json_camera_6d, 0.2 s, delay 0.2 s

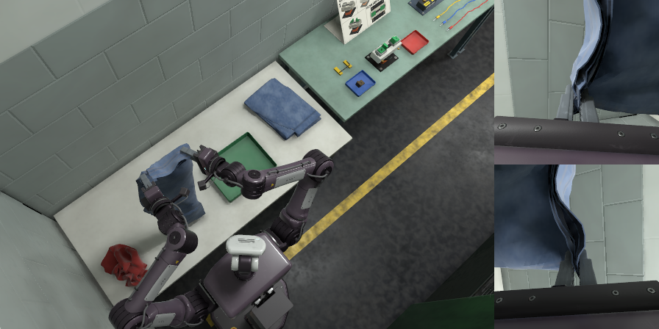R -213 -44 1420, -82 -36 45, -19 -56 -81, 7. L -344 49 1386, -54 -62 57, 18 57 80, 8. Base. Camera 2206, 1 -36 -93
{"right": {"position": [-0.213, -0.044, 1.420], "rotation": [-0.542, 0.746, -0.386, -0.193, -0.558, -0.807], "gripper": 0.007}, "left": {"position": [-0.344, 0.049, 1.386], "rotation": [0.824, -0.534, 0.191, 0.183, 0.570, 0.801], "gripper": 0.008}, "base": [0.000, 0.000, 0.000]}

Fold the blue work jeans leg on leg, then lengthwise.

{"right": {"position": [-0.231, -0.064, 1.428], "rotation": [-0.543, 0.746, -0.385, -0.191, -0.556, -0.809], "gripper": 0.005}, "left": {"position": [-0.361, 0.029, 1.394], "rotation": [0.824, -0.533, 0.190, 0.181, 0.567, 0.803], "gripper": 0.005}, "base": [-0.026, 0.001, 0.000]}
